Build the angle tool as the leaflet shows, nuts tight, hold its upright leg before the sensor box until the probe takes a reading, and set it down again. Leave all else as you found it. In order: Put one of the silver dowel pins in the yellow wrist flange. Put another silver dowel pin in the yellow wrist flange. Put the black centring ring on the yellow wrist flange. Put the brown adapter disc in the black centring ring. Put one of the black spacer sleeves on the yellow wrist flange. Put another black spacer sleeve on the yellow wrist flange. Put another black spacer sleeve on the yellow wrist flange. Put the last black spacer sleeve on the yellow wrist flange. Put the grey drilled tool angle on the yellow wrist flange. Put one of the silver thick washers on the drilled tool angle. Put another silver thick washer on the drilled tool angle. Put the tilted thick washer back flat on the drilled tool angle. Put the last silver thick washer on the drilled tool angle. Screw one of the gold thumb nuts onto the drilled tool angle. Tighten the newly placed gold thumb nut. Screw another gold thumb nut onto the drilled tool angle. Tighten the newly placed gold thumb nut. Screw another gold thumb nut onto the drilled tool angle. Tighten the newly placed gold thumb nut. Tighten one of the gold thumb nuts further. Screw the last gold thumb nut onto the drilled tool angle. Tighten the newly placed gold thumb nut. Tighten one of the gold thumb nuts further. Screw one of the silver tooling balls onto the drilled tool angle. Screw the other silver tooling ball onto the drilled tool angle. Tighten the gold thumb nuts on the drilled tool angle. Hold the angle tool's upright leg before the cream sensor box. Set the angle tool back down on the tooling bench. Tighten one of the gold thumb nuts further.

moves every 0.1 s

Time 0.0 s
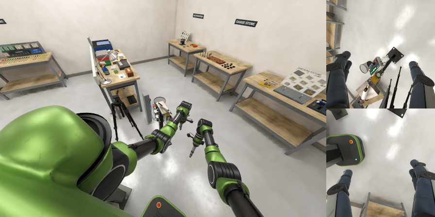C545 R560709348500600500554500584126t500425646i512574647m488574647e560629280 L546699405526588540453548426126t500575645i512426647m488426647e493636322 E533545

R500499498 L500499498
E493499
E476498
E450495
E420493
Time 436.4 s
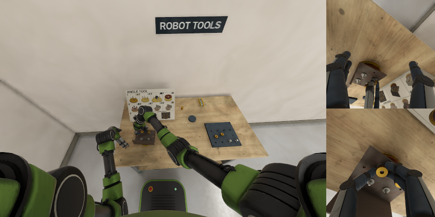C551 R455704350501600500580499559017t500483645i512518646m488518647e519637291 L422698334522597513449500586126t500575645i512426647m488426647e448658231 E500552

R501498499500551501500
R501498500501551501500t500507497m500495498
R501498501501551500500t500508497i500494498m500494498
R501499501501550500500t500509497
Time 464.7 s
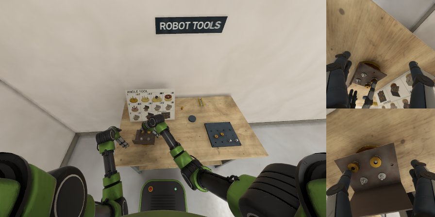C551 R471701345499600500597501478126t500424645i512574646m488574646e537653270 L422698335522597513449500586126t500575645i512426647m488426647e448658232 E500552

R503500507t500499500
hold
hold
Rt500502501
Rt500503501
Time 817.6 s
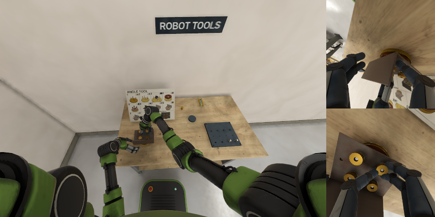C551 R466705351500600500579500562007t500488643i512517646m488507643e526642289 L446700321561577518441529575069t500544645i512458646m488458647e454655218 E500552

Rt500503499i500493498
Rt500503499m500503501
Rt500503499
Rt500502500i500496499m500502500
Rt500500501i500499500m500503500
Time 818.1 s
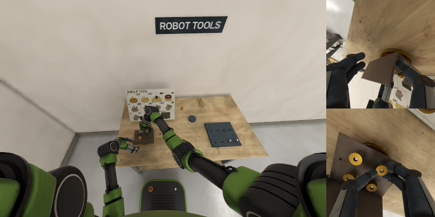C551 R466705351500600500579500562010t500487644i512517646m488510645e526642289 L446700321561577518441529575069t500544645i512458646m488458647e454655217 E500552

Rt500497500i500503500m500505500
Rt500490500i500509500m500511501
Rt500487501i500509500m500511502
Rt500491501i500504500m500509501
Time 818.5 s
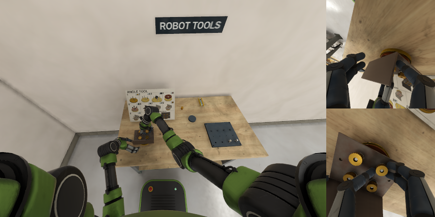C551 R466705351500600500579500562026t500478645i512524646m488519646e526642289 L446700321561577518441529575069t500544645i512458646m488458647e454655217 E500552

Rt500496501m500505501
hold
R501498499
R501494499m500501500
R500488499500499500500
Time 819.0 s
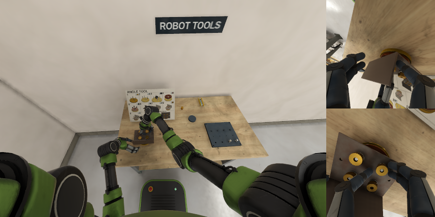C551 R466705351500600500579500561033t500474646i512525647m488524646e526642289 L446700321561577518441529575069t500544645i512458646m488458647e454655217 E500552

R499483499500497500500
R496481499500493500500
R492484498500487500500
R488487498500482500500
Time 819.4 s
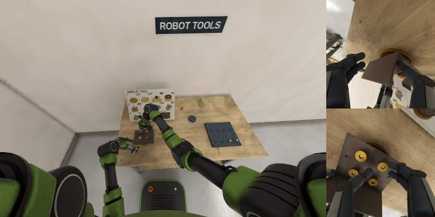C551 R464700351500600500575500566033t500474646i512525647m488524646e524641290 L446700321561577518441529575069t500544645i512458646m488458647e454655217 E500552

R485492498500479500500
R484495498500477500500
R484497498500477500500
R484498498500477500500
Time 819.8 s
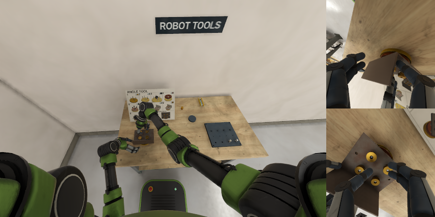C551 R459698350500600500557500582033t500474646i512525647m488524646e519636294 L446701321561577518441529575069t500544645i512458646m488458647e454655217 E500552

R485499498500478500500
R486499498500479500500
R488500498500482500500
R490500498500485500500
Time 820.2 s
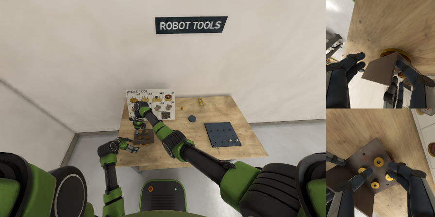C551 R455698350500600500537500593033t500474646i512525647m488524646e513629298 L446700321561577518441529575069t500544645i512458646m488458647e454655217 E500552

R493501498500489500500
R495502498500492501500
hold
hold
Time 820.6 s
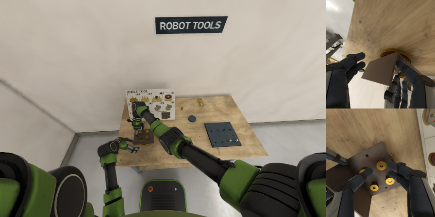C551 R452699350500600500527500596033t500474646i512525647m488524646e510625300 L446701321561577518441529575069t500544645i512458646m488458647e454655217 E500552

R500499499
hold
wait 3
R501501499
R501503499
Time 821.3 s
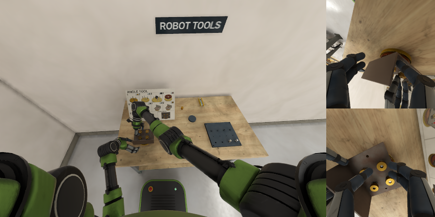C551 R452699350500600500526500596033t500474646i512525647m488524646e509624300 L446701321561577518441529575069t500544645i512458646m488458647e454655217 E500552

R501506499
R501509498
R501510498
R501511498
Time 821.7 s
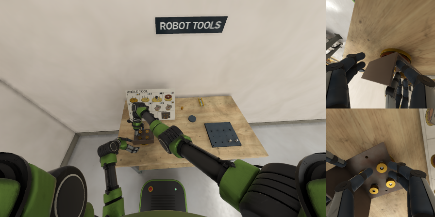C551 R452702349500600500526500596033t500474646i512525647m488524646e509623301 L446701321561577518441529575069t500544645i512458646m488458647e454655217 E500552

R501508499
R501506500
R501503500
hold
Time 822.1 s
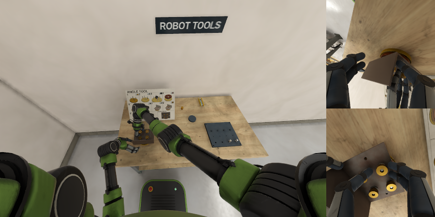C551 R452704350500600500526500596033t500474646i512525647m488524646e508622302 L446700321561577518441529575069t500544645i512458646m488458647e454655217 E500552

hold
hold
hold
Rt500505500i500495500m500495500
hold
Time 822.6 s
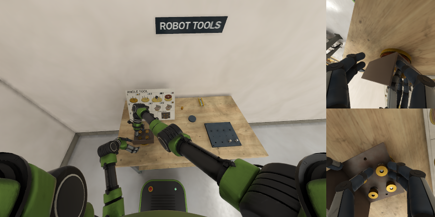C551 R452704350500600500526500596029t500476646i512523647m488522646e508621302 L446700321561577518441529575069t500544645i512458646m488458647e454655217 E500552

Rt500505500i500495500
Rt500505500i500495500m500495500
Rt500505500i500495500m500495500
Rt500505500i500500499m500495500
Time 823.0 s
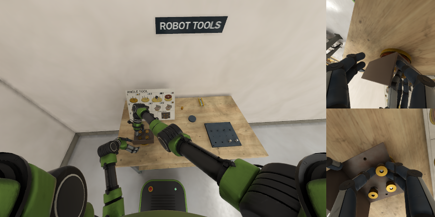C551 R452704350500600500526500596020t500482646i512519647m488517647e508621302 L446701321561577518441529575069t500544645i512458646m488458647e454655217 E500552

Rt500501500i500501500m500495500
Rt500504498i500496499m500498499
Rt500511495i500490497m500493497
Rt500515494i500487496m500490496
R501499499500504500500t500513495
R501498499500512500500t500513495i500488496
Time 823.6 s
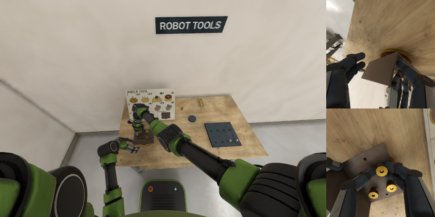C551 R452704350500600500528500596016t500484645i512518646m488515646e508622302 L446701321561577518441529575069t500544645i512458646m488458647e454655217 E500552

R501499500500524500500m500490496
R500499500500537500500i500488496
R500499500500548500500
R500499500500555500500t500516493i500486495m500489496
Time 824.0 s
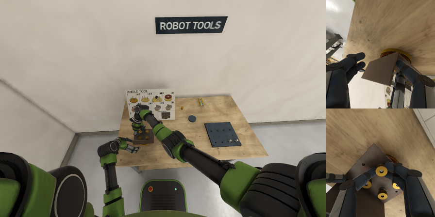C551 R452704350501600500562500578016t500484645i512518646m488515646e513630298 L446700321561577518441529575069t500544645i512458646m488458647e454655217 E500552

R500499501500558500500t500518492i500485495m500487495
R500499501501559501500
R500499502501560501500
R501498502501560501500
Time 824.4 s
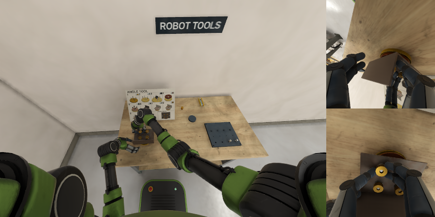C551 R452705350501600500597499526015t500484645i512517646m488514646e520640288 L446700321561577518441529575069t500544645i512458646m488458647e454655218 E500552

R501498503501559501500
R502499503501558501500
R502498502501552501500
R502498502501543500500
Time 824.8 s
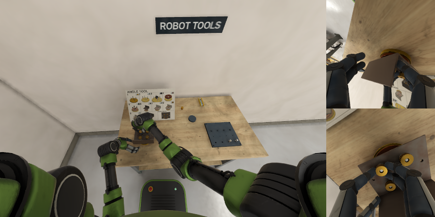C551 R452704351500600499594499466015t500484645i512517646m488514646e524646280 L447701321561577518441529575069t500544645i512458646m488458647e454655217 E500552

R501498500501530500500
R501498500501518500500
hold
hold
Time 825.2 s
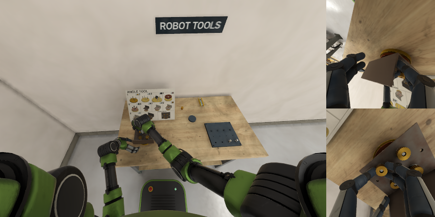C551 R452704351500600499585500447015t500484645i512517646m488514646e524647277 L447700321561577518441529575069t500544645i512458646m488458647e454655217 E500552

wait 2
Rt500514494i500489496m500491496
Rt500505498i500496499m500497499
Rt500499500i500501500m500501500
Rt500498500i500502500m500502500
Rt500497500i500503500m500503500
Rt500496500i500504500m500504500
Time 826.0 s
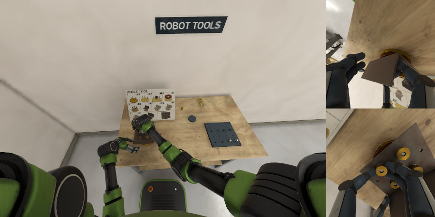C551 R452704351500600500585500447021t500481645i512520647m488517646e524647277 L446701321561577518441529575069t500544645i512458646m488458647e454655217 E500552

Rt500494500i500505500m500508500
Rm500506500
hold
hold
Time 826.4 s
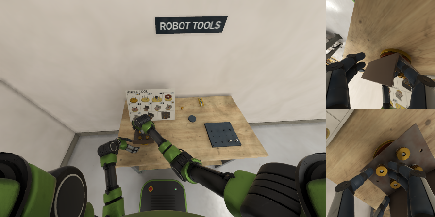C551 R452704351500600500585500447032t500475645i512525647m488524646e524647277 L446701321561577518441529575069t500544645i512458646m488458647e454655217 E500552

R501499499500498500500
R501499499500491500500
R501499499500480500500
R501499498500465500500
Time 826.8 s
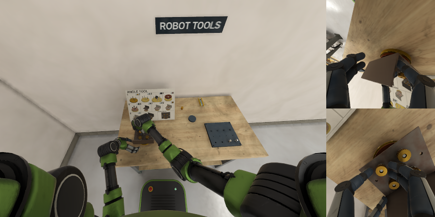C551 R452704351501600500590499457032t500475645i512525647m488524646e524647278 L446700321561577518441529575069t500544645i512458646m488458647e454655217 E500552

R501499498500451500500
R500499498500441500500
R500499499500436501500
R500499498500435501500
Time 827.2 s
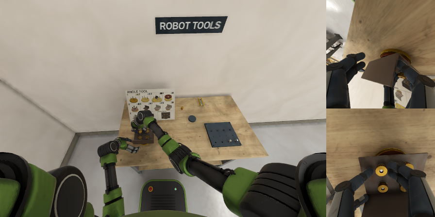C551 R452704351502600500598498518032t500475645i512525647m488524646e522643284 L446701321561577518441529575069t500544645i512458646m488458647e454655217 E500552

R501499498499435501500
R501498498499435501500
R501498498499437501500
R501498498499446501500
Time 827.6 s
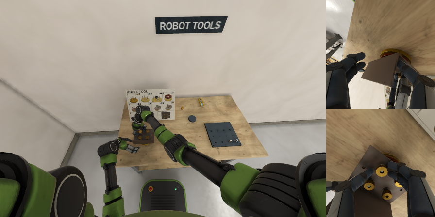C551 R452704350501600501570499571032t500475645i512525647m488524646e515633294 L446701321561577518441529575069t500544645i512458646m488458647e454655217 E500552

R501498497499457501500
R501498497499473500500
R502498498
hold
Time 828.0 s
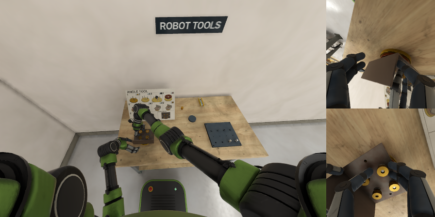C551 R452704350500600500538500593032t500475645i512525647m488524646e510625300 L446701321561577518441529575069t500544645i512458646m488458647e454655217 E500552

hold
hold
hold
Rt500504500i500494499m500496500
hold
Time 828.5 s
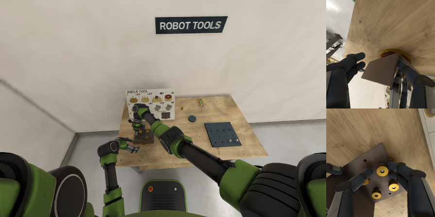C551 R452704350500600500538500593031t500476645i512524647m488523646e510624301 L446701321561577518441529575069t500544645i512458646m488458647e454655217 E500552

Rt500504500i500495500m500496500
Rt500504500i500499500m500496500
Rt500504500i500501500m500496500
Rt500504500m500496500
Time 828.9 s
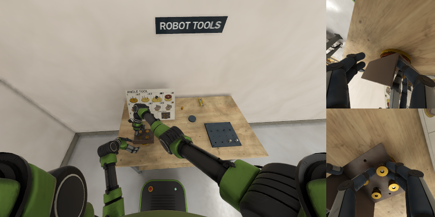C551 R452704350500600500538500593022t500481645i512521647m488519646e510624301 L446701321561577518441529575069t500544645i512458647m488458647e454655217 E500552

Rt500504500m500501500
Rt500504500m500501500
R500499498500504500500t500502499i500498499m500497499
R500499499500512500500t500506497i500494498m500492497
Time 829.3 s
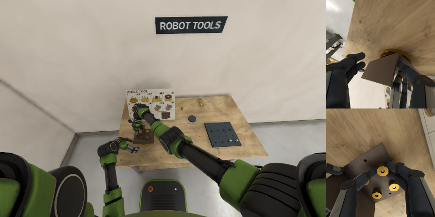C551 R452704350500600500539500592019t500484645i512521646m488519647e510625300 L446700321561577518441529575069t500544645i512458646m488458647e454655217 E500552

R500499499500524500500t500509496i500491498m500489497
R500500500500536500500t500510496i500490498m500488497
R499499500501545501500t500511496m500489497
R499499499501550501500t500512495i500490497m500488496
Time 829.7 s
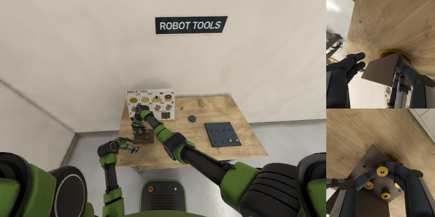C551 R452704350501600500571499571016t500485645i512519646m488517646e514632296 L446700321561577518441529575069t500544645i512458646m488458647e454655217 E500552

R500499499501553501500t500513495
R500499499500554501500t500514494i500489496m500487495
R501499500500554501500
R501499500500554501500t500515493i500488496m500486495
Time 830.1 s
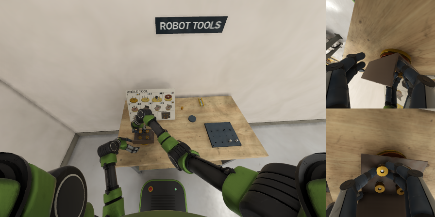C551 R451704350501600500598499520016t500485644i512519646m488516646e521641287 L446701321561577518441529575069t500544645i512458646m488458647e454655217 E500552

R501499500500553501500t500517493i500487496
R502499500500553500500m500486495
R502499499501548500500
R502498499501541500500
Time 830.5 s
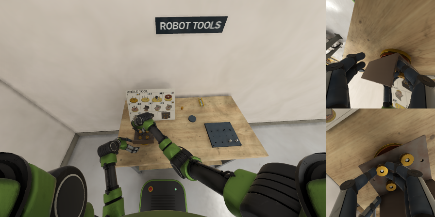C551 R452704351500600499594499465015t500485645i512518646m488516646e524646280 L446701321561577518441529575069t500544645i512458646m488458647e454655217 E500552

R502499499501529500500
R502499499501517500500
hold
hold
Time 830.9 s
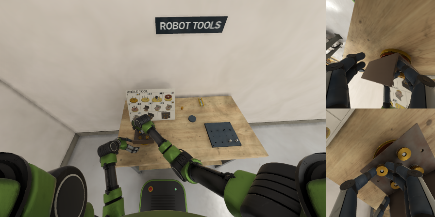C551 R452704351500600500585500447015t500485645i512518646m488516646e524647277 L446700321561577518441529575069t500544645i512458646m488458647e454655217 E500552

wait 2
Rt500513495i500491497m500490497
Rt500505498i500497499m500497499
Rt500499500i500501500m500501500
Rt500498500i500502500m500502500
Rt500497500i500503500m500503500
Rt500497500i500504500m500504500
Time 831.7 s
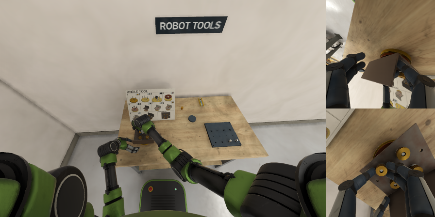C551 R452704351500600500585500447022t500481645i512521646m488518646e524647277 L446701321561577518441529575069t500544645i512458646m488458647e454655217 E500552

Rt500493500i500505500m500506500
Ri500503500
Rt500496500
Rm500502500
R501499499500499500500
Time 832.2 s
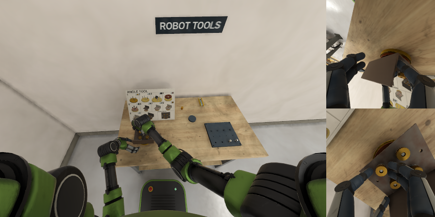C551 R452704351500600500585500447032t500475645i512524646m488524646e524647277 L446701321561577518441529575069t500544645i512458646m488458647e454655217 E500552

R501499499500491500500
R501499498500480500500
R501500498500464500500
R501500498500451500500
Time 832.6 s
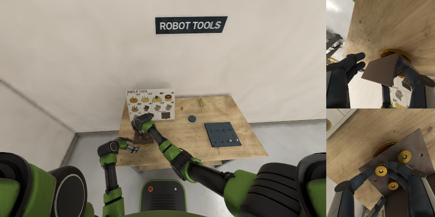C551 R452704351501600500593499462033t500475645i512524646m488524646e524647278 L446700321561577518441529575069t500544645i512458646m488458647e454655217 E500552

R500500498499442501500
R500499499499437501500
R500499498499435501500
R501498498500434501500
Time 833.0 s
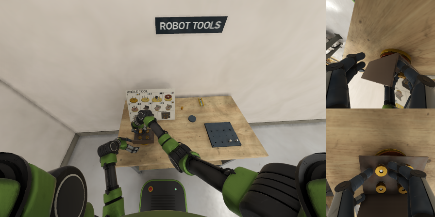C551 R452705350501600500597499526033t500475645i512525646m488524646e521641287 L446701321561577518441529575069t500544645i512458646m488458647e454655217 E500552

R501498497499435501500
R501498497499437501500
R501498498499446501500
R501498498499457500500
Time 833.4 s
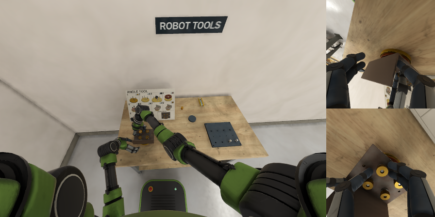C551 R452705350500600501558499581033t500475645i512525646m488524646e514630297 L446701321561577518441529575069t500544645i512458646m488458647e454655217 E500552

R501498498499473500500
hold
R502498498
hold
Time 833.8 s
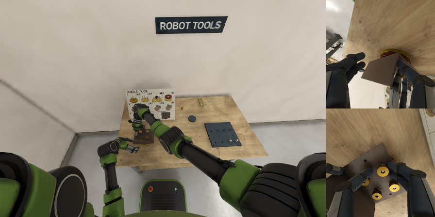C551 R452705350500600500538500593033t500475645i512525646m488524646e510625300 L446701321561577518441529575069t500544645i512458646m488458647e454655217 E500552

hold
hold
Rt500504500i500495500m500495500
hold
Rt500504500
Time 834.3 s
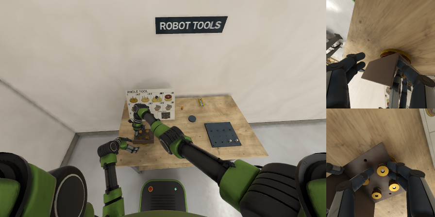C551 R452704350500600500537500593029t500476645i512523646m488522646e510625301 L446701321561577518441529575069t500544645i512458646m488458647e454655217 E500552

Rt500504500i500501500m500495500
Rt500504500i500501500m500495500
Rt500504500m500498500
Rt500504500m500501500
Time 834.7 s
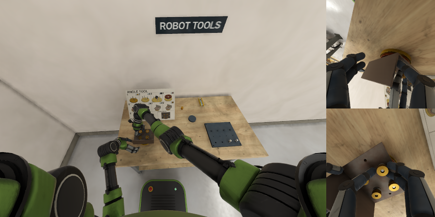C551 R452704350500600500538500593022t500482645i512522647m488519647e510625300 L446700321561577518441529575069t500544645i512458646m488458647e454655217 E500552

Rt500504500
Rt500504500
Rt500502499i500498499m500497499
Rt500506497i500493498m500492497
Rt500509496i500490498m500489497
R501499499500504500500t500512495i500489497m500488496
R500498499501512500500
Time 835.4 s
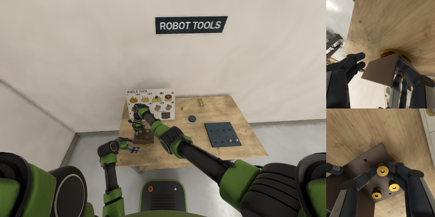C551 R452704350500600500538500592016t500486645i512521646m488517646e510625300 L446701321561577518441529575069t500544645i512458646m488458647e454655217 E500552

R500498499501524500500t500513495i500490497
R499499500501536500500i500489497
R499499500500545501500
R499499500500551501500t500513494i500489496m500489496
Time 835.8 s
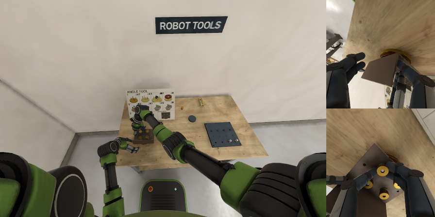C551 R452704350501600500560499580016t500486645i512520646m488517646e515632295 L446700321561577518441529575069t500544645i512458646m488458647e454655217 E500552

R500499500500553501500t500514494
R500499501500554501500i500488496
R501499501500554501500m500489496
R501499501500554500500t500516493i500487496m500488496
